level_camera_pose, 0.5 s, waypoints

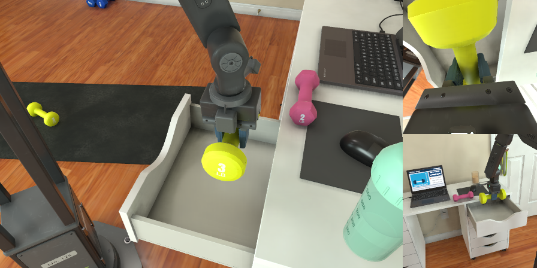R 54 427 411, 10 99 1, 95 -10 -29, 31. Camera 596, -1 72 70, 100 2 0
R514607353510599501595490471031

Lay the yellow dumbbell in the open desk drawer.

R507628355509600502595491470000
